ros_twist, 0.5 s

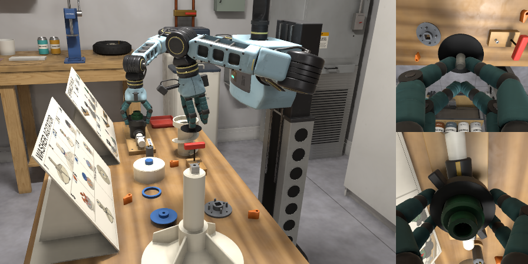R 495 -118 89, 0 0 -100, -99 11 0, 64, tips 20 -39 130, 19 41 131, -19 40 131, -19 -39 131. L 372 320 230, -21 0 -98, 0 -100 0, 7, tips 19 10 130, 19 -14 131, -19 -7 130, -19 4 130. Base. Camera 636 1230 568, -26 -89 -37, -96 27 2

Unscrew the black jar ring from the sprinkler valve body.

right_twist: {linear: {x: 0.002, y: 0.001, z: 0.001}, angular: {x: 0.00, y: 0.00, z: 1.33}}
right_gripper: {position: 0.049}
right_thumb: {thumb_x: 0.000, thumb_y: 0.000, thumb_z: 0.000}
right_index: {index_x: 0.000, index_y: 0.000, index_z: 0.000}
right_middle: {middle_x: 0.000, middle_y: 0.000, middle_z: 0.000}
right_ring: {ring_x: 0.000, ring_y: 0.000, ring_z: 0.000}
left_twist: {linear: {x: 0.000, y: 0.000, z: 0.000}, angular: {x: 0.00, y: 0.00, z: 0.00}}
left_gripper: {position: 0.000}
left_thumb: {thumb_x: 0.000, thumb_y: 0.000, thumb_z: 0.000}
left_index: {index_x: 0.000, index_y: 0.000, index_z: 0.000}
left_middle: {middle_x: 0.000, middle_y: 0.000, middle_z: 0.000}
left_ring: {ring_x: 0.000, ring_y: 0.000, ring_z: 0.000}
cmd_vel: {linear: {x: 0.000, y: 0.000}, angular: {z: 0.000}}
